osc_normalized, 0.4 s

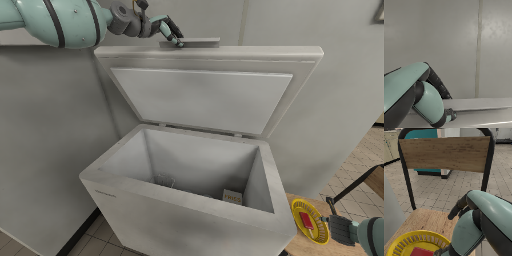R 574 -477 655, 58 -1 -82, -2 -100 0, 42, tips 15 7 124, 15 86 125, 6 43 74, -10 40 66. L 721 222 1313, 49 -65 -58, -83 -14 -54, 11, tips 13 -29 123, 17 -55 123, 4 -56 123, -12 -56 121. Camera 136 23 1298, 83 23 -52, 26 -97 0

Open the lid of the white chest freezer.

[0.000, 0.000, 0.000, 0.000, 0.000, 0.000, 0.12, 0.000, 0.000, 0.000, 0.000, 0.000, 0.000, 0.000, 0.000, 0.000, 0.000, 0.000, 0.000, 0.143, 0.003, 0.053, 0.005, 0.066, 0.011, 1.00, 0.000, 0.000, 0.000, 0.000, 0.000, 0.000, 0.000, 0.000, 0.000, 0.000, 0.000, 0.000]
